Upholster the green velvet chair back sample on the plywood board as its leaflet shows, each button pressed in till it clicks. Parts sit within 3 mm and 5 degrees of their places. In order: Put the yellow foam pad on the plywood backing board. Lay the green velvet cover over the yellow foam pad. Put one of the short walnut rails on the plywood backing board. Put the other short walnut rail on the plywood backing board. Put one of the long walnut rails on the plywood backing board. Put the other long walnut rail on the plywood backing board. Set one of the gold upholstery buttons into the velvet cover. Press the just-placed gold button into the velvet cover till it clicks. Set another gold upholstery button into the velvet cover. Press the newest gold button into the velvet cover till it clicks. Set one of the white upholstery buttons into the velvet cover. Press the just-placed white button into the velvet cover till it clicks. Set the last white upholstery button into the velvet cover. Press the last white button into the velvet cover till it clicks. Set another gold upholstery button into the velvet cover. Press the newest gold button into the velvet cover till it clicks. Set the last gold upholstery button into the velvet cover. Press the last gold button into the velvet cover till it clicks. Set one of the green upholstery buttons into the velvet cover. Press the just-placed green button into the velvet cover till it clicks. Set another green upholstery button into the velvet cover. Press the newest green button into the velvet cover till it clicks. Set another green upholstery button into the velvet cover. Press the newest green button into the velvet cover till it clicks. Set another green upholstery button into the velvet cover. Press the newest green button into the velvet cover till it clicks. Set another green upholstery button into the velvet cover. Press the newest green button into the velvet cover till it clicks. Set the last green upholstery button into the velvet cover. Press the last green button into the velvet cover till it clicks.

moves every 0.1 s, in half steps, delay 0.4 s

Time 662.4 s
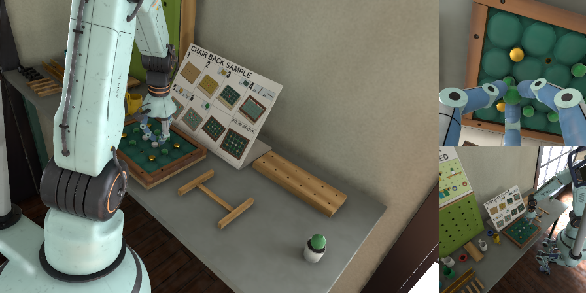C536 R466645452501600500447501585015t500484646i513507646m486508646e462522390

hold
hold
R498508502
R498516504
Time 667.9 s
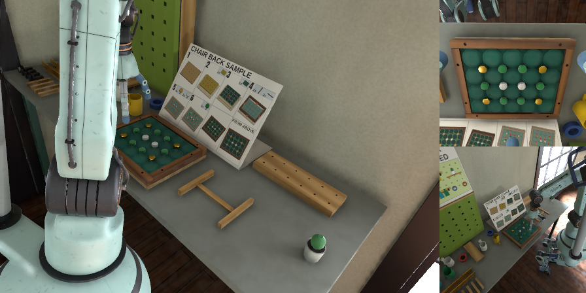C536 R446619451500600500470500595142t500418647i571541646m429541646e462518374

hold
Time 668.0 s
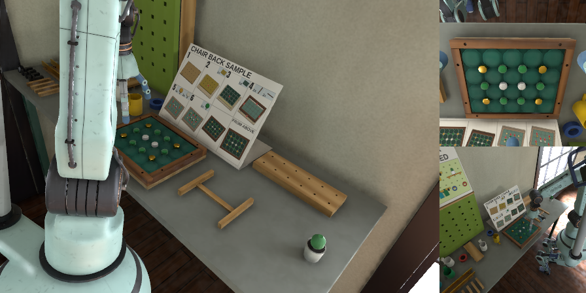C536 R446619451500600500470500595142t500418647i571541646m429541646e462518374

hold
hold
hold
hold
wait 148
done
